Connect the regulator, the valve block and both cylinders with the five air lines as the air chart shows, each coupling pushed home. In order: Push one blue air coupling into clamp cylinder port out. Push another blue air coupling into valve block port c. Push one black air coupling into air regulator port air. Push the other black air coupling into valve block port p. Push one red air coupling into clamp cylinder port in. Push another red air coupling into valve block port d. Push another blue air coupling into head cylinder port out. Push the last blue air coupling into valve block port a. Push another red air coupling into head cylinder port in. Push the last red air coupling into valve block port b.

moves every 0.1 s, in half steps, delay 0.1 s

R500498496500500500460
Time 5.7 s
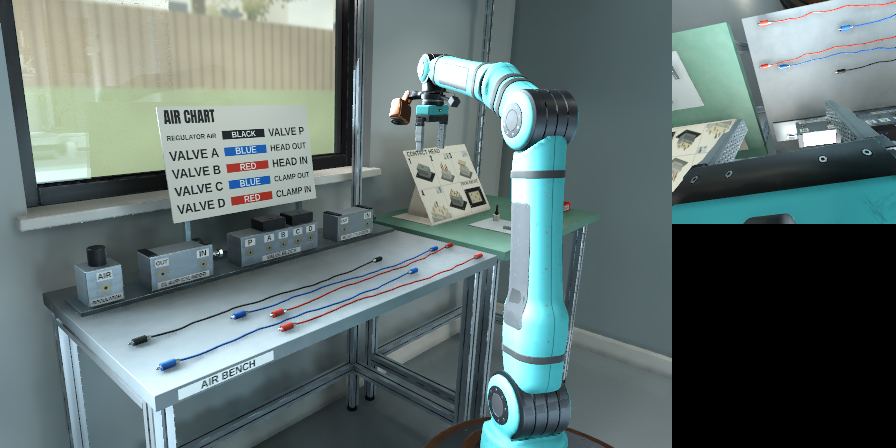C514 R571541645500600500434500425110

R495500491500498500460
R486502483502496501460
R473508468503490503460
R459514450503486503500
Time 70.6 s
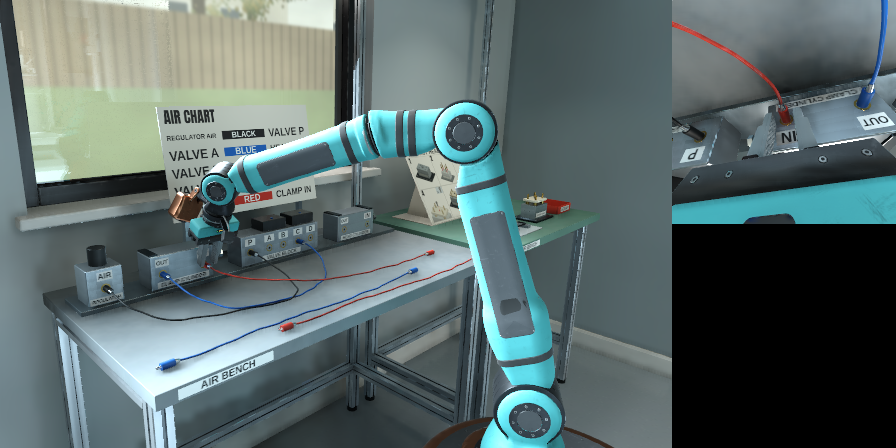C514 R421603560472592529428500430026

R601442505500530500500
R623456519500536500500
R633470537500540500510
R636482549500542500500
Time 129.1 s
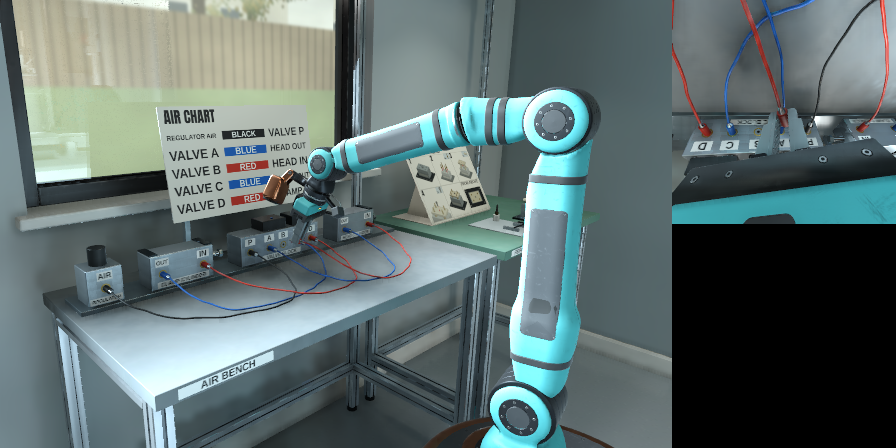C514 R474598587465592519450499413013

R490540570503540499500
R487542558502532501500
R485538548502524501500
R484528535502514501500
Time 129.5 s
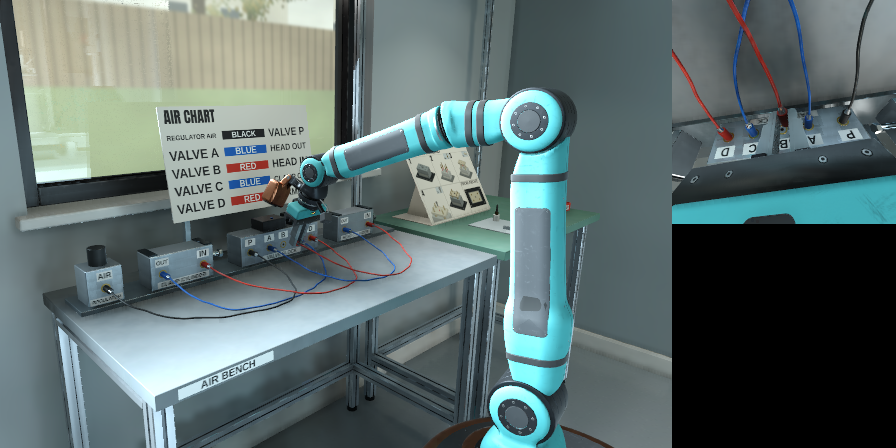C514 R472604598470591527433500426013

R487518523500508500500
R492508514
hold
R499500502
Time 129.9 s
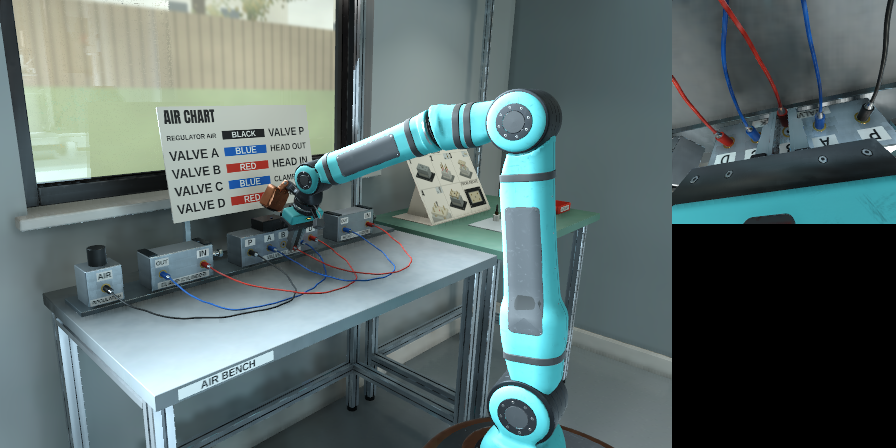C514 R469607602471591529429500429013

hold
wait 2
R496498505
R493498510
R490498513
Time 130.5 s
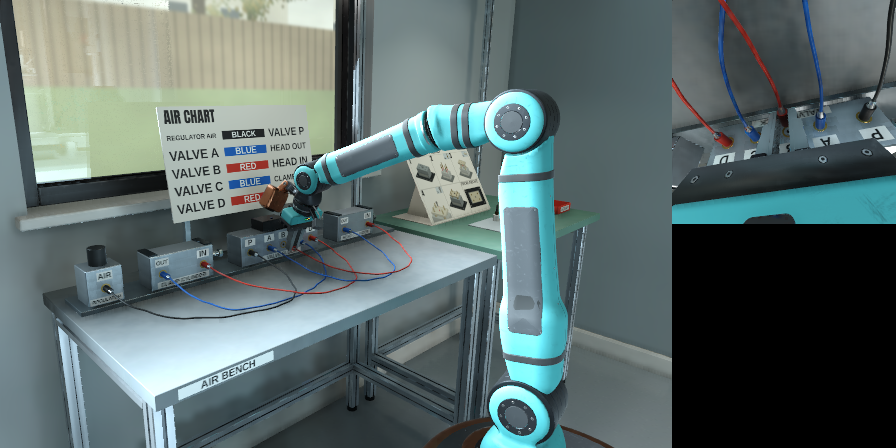C514 R469607603471591529429500429013

R490498513
R490498513
R491498511
R489496510
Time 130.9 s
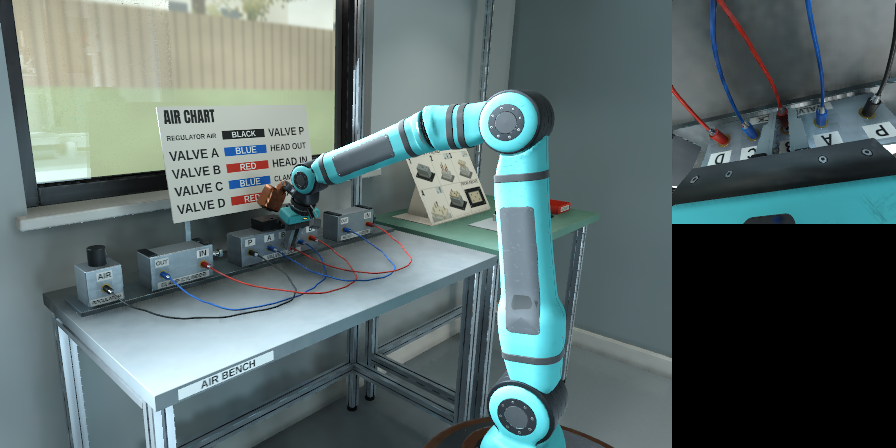C514 R467608605471592528429500429013

R488496512
R487498514
R487498514
R487498514
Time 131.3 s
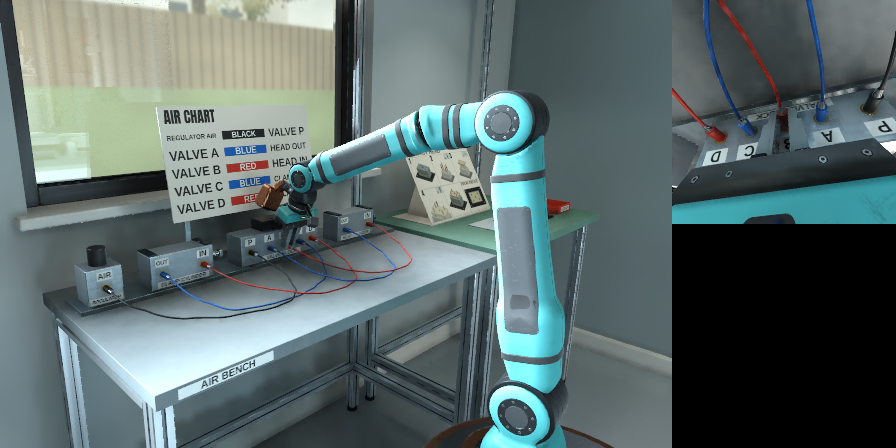C514 R466607606472592528429500429013

R486498516
hold
hold
hold
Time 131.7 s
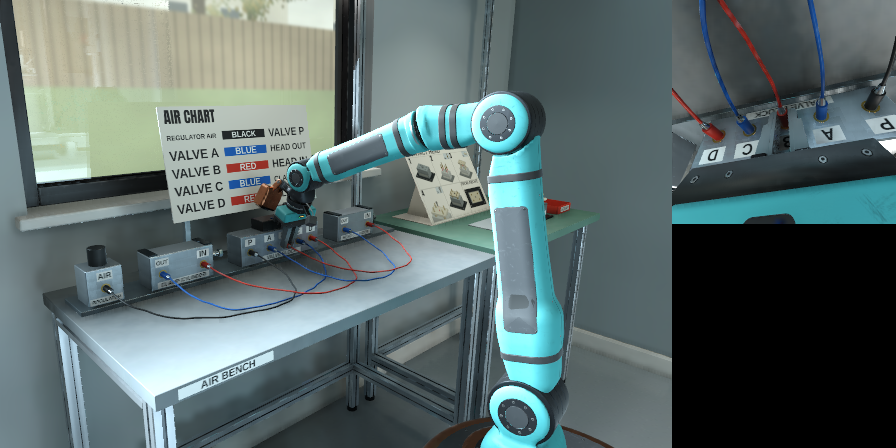C514 R465607607473592527429500429013

R497498503
R503498497
R504498495
hold
hold
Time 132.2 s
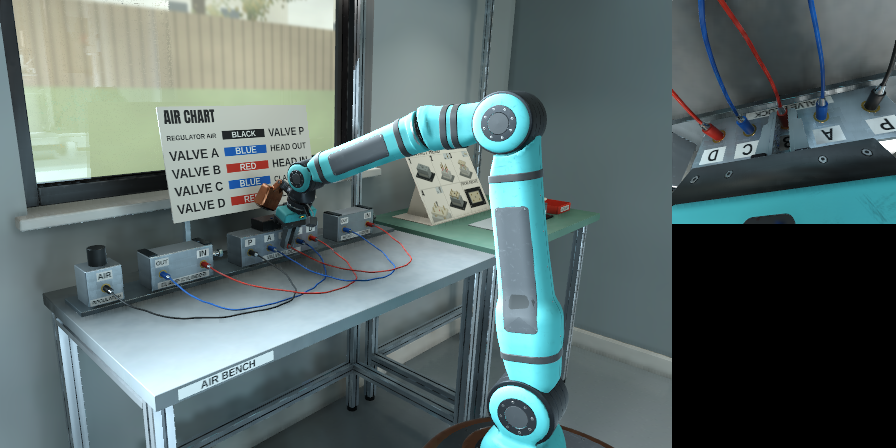C514 R465607607472592528429500429013

hold
R503498497500500500513
hold
hold
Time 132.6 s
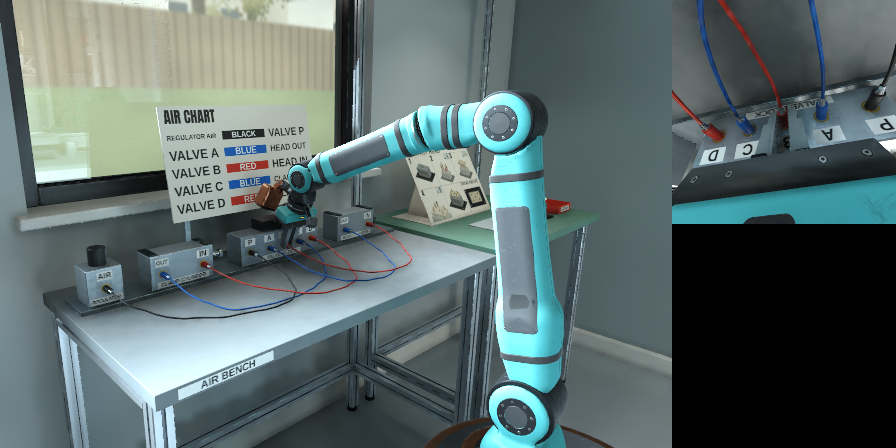C514 R465608607471591529429500429026

hold
hold
hold
R503484497
R505472494
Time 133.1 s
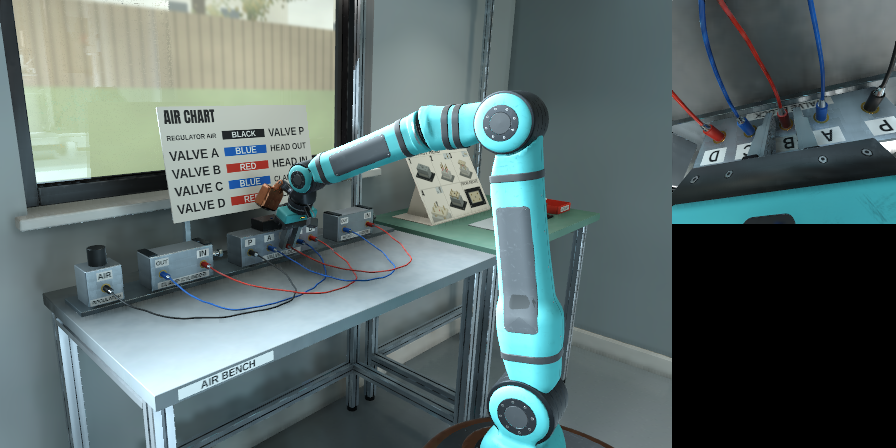C514 R465607606471591529429500429026

R510452487
R517436477500500500540
R526420457500500500540
R535414437500500500540
